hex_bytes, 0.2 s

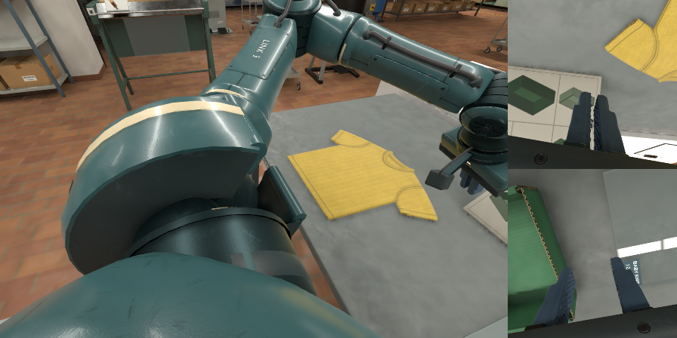R 424 319 -148, 0 100 0, -31 0 95, 40. L 403 308 286, 50 85 17, -22 -6 97, 6. Base. Head 72 43. Camera 492, 0 68 73, 100 0 0

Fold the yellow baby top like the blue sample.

800800800800800800A1D800800800800800800EDA8169D3800800800
